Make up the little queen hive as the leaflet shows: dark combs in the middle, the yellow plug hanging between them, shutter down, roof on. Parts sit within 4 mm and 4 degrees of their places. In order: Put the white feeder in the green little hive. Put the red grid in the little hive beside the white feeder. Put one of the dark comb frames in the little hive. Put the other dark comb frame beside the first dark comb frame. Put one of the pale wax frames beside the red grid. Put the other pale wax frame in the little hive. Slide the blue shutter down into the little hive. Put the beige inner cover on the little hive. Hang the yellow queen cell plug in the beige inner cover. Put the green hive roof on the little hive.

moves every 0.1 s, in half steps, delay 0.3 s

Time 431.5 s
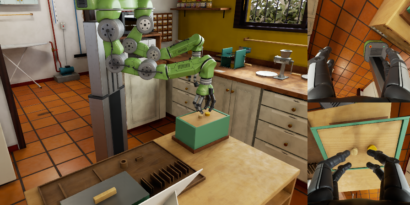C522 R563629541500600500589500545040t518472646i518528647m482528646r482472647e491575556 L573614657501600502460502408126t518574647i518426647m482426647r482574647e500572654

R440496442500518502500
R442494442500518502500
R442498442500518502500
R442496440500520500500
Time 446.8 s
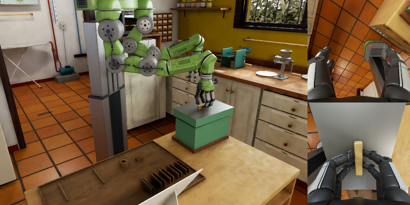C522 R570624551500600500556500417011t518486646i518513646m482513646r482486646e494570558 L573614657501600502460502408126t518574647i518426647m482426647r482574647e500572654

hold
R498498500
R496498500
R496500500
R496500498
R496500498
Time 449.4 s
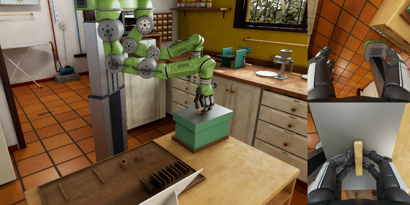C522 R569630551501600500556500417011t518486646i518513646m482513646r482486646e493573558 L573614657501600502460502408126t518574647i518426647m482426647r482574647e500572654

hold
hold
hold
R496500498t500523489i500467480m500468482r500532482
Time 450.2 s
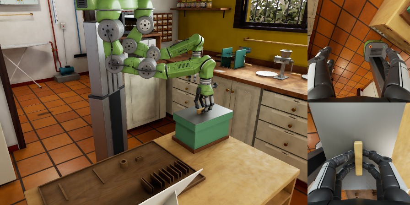C522 R569630551501600500556500417012t519486646i518514646m482514646r482486646e493573558 L573614657501600502460502408126t518574647i518426647m482426647r482574647e500572654

Rt500498500i500501500m500501500r500499499
Rt500495499i500506499m500506499r500495499
Rt500490499i500509499m500509499r500491499
Rt500493500i500508500m500508500r500492500
Rr500496501
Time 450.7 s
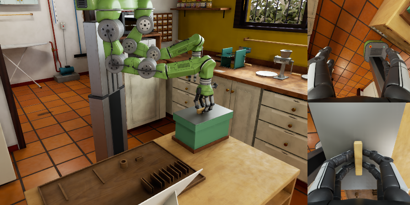C522 R569630551500600500556500417018t519482647i518516647m482516647r482483647e493573558 L573614657501600502460502408126t518574647i518426647m482426647r482574647e500572654

hold
hold
R496488500t500494500i500506500m500507500r500493500
R496478500t500489500i500512500m500512500r500486499
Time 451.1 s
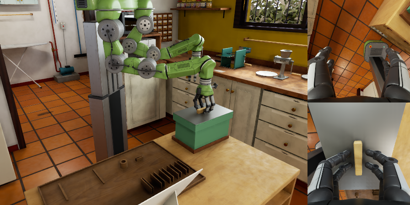C522 R569630551501600500556500417034t519475646i518525647m482525646r482475647e493573558 L573614657501600502460502408126t518574647i518426647m482426647r482574647e500572654

R498466500t500485500i500516500m500516500r500483499
R496458500t500483500i500518500m500518500r500483500
R492448496t500483500i500518500m500518500r500483500
R484448487t500483500i500518500m500518500r500483500
R475456477t500483500i500518500m500518500r500482500
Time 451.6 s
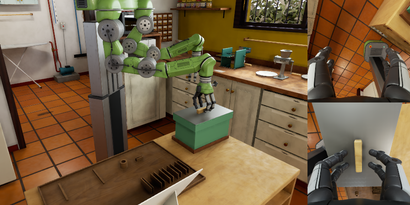C522 R569626551501600500556500417061t519461647i518538647m482538647r482461646e493570558 L573614657501600502460502408126t518574647i518426647m482426647r482574647e500572654

R465470467t500482500i500518500m500518500r500482500
R458484456t500486500i500516500m500516500r500484500
R452492450t500492500
R450496448t500496500
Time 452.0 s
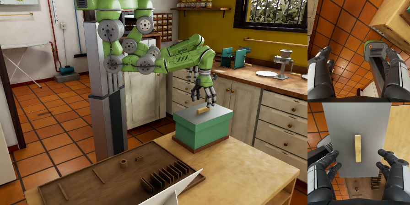C522 R566616548501600500556499417107t519438647i518561647m482561647r482439647e490567556 L573614657501600502460502408126t518574647i518426647m482426647r482574647e500572654

R448498448
R448500448e470510487
R448500448500500502500e470510487
R450498448e474506489
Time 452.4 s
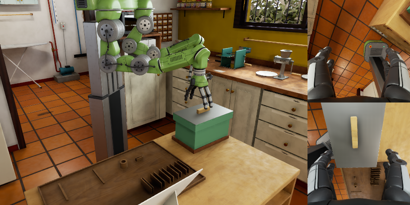C522 R556614538501600500556500417126t519426647i518574647m482574647r482426647e482568554 L573614657501600502460502408126t518574647i518426647m482426647r482574647e500572654

R450496448e474504489
R450496448e476504491
R448500450e476512491
R448500448e478518489 Le502502500
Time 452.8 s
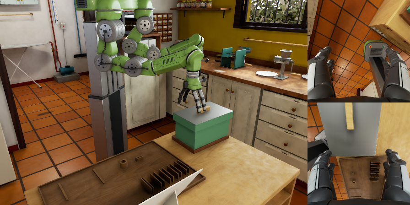C522 R546614527501600501556500417126t519426647i518574647m482574647r482426647e475570552 L573614657501600502460502408126t518574647i518426647m482426647r482574647e500572654

R448500450e480514491
R448496448e480506491
R448498450e482502491
R450496450e484502489
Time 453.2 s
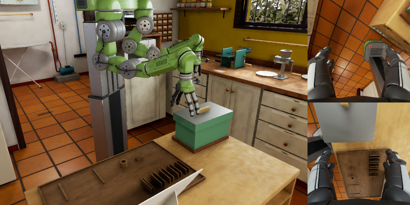C522 R536614517501600501556500417126t519426647i518574647m482574647r482426647e470573550 L573614657501600502460502408126t518574647i518426647m482426647r482574647e500573654

R450496452e486502489
R456496456e490502490
R463498465e492502492
R473498473e496500492
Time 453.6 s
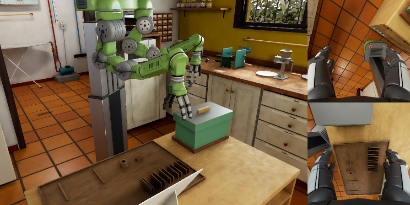C522 R525614507501600501557500418126t519426647i518574647m482574647r482426647e466573548 L573614657501600502460502408126t518574647i518426647m482426647r482574647e500573654

R481498481e498500494
R488498492e500500496
Re500500498
hold
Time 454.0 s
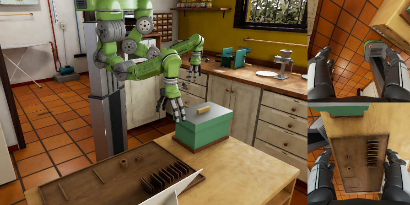C522 R519613500500600501556500417126t519426647i518574647m482574647r482426647e465573547 L573614657501600502460502408126t518574647i518426647m482426647r482574647e500573654

hold
hold
hold
hold
R500500502
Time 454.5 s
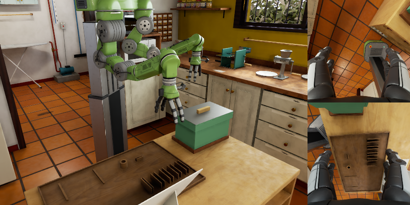C522 R518613499500600501556500417126t519426647i518574647m482574647r482426647e465574547 L573614657501600502460502408126t518574647i518426647m482426647r482574647e500573654

hold
hold
R498498500
hold
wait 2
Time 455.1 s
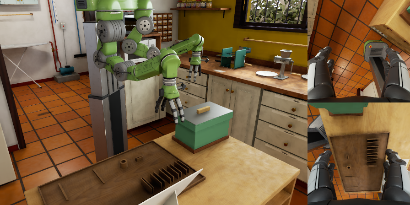C522 R518614499500600500556500417126t519426647i518574647m482574647r482426647e465574547 L573614657501600502460502408126t518574647i518426647m482426647r482574647e500573654

hold
hold
hold
hold
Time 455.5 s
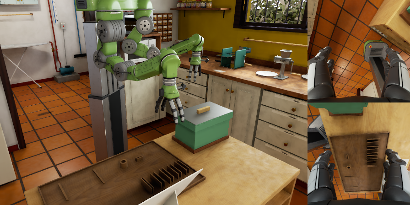C522 R518614499500600500556500417126t519426647i518574647m482574647r482426647e465574547 L573614657501600502460502408126t518574647i518426647m482426647r482574647e500573654

hold
hold
hold
hold
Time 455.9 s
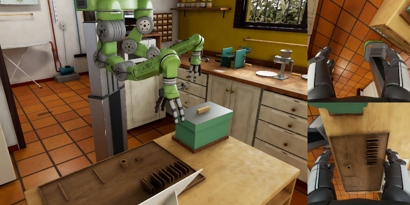C522 R518614499500600500556500417126t519426647i518574647m482574647r482426647e465574547 L573614657501600502460502408126t518574647i518426647m482426647r482574647e500573654

done
